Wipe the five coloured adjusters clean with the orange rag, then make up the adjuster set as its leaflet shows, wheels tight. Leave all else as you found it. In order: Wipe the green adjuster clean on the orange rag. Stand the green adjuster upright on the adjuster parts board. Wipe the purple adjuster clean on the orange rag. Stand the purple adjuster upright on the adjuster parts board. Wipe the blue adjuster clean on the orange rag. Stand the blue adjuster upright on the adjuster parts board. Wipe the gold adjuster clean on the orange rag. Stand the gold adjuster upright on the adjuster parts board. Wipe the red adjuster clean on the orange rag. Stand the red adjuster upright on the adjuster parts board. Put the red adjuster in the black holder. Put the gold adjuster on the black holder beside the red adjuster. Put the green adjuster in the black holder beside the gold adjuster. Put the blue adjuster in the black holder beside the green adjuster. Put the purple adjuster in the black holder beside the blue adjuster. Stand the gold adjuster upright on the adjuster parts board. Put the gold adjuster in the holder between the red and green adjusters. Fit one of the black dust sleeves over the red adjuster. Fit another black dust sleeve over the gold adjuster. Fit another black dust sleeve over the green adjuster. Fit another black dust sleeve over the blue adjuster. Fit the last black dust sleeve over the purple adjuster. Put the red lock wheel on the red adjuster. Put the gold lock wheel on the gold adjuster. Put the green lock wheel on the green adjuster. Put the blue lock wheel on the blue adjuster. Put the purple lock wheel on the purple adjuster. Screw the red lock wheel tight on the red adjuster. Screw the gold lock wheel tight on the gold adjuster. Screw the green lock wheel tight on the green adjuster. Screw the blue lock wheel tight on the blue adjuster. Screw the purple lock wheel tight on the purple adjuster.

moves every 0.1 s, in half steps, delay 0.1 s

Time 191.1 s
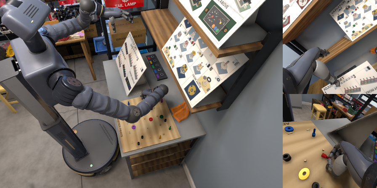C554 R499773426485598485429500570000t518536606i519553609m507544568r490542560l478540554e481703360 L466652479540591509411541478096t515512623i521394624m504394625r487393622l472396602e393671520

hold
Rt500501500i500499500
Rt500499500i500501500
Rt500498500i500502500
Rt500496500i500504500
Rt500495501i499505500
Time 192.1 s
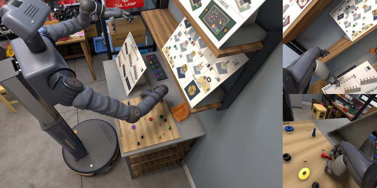C554 R499773426485598484429500570009t518530606i518564607m507543571r490540562l478540557e481703360 L466652479540591509411541478096t515512623i521394624m504394625r487393622l472396602e393671520

Rl500500502
Rr500500502
R500500500498500502500m500500501r500500502
R500500500489500511500l501499501
R502502502479500521500
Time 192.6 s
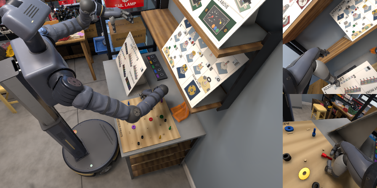C554 R499773426483597483429500570008t518530606i518564608m506543574r490540565l478540559e481703363 L466652479540591509411541478096t515512623i521394624m504394625r487393622l472396602e393671520

R502502502475500524500
R500500502475500524500
R498500502481500517500
Rt500500501
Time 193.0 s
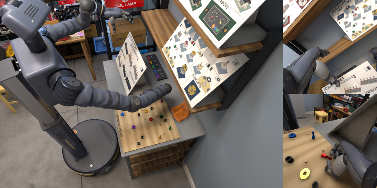C554 R498773425467589467429499570008t518530606i518564608m506543574r490540566l479539559e481698383 L466652479540591509411541478096t515512623i521394624m504394625r487393622l472396602e393671520

R500500498
hold
hold
hold
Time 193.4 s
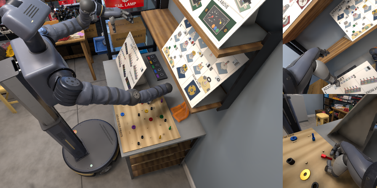C554 R498773425466587466429500570008t518531607i518564608m506543574r490540566l479539559e480698384 L466652479540591509411541478096t515512623i521394624m504394625r487393622l472396602e393671520

R500500496500502500500
R499500490500504500500
hold
hold
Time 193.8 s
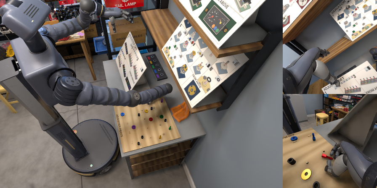C554 R498773424465587466430500571008t518531607i518564608m506543574r490540566l479539559e481699380 L466652479540591509411541478096t515512623i521394624m504394625r487393622l472396602e393671520

hold
hold
hold
Rt499500499
